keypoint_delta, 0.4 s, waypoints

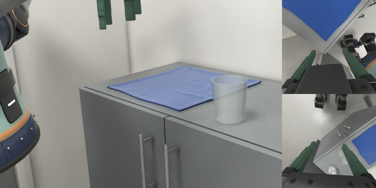R -21 93 845, 0 100 0, 12 0 99, 80. L -111 165 1257, 0 100 0, -12 0 -99, 80. Camera 1165, -2 29 96, 100 7 0

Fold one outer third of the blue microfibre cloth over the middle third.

R506510504494503554499497472 L500508499509500540495500461
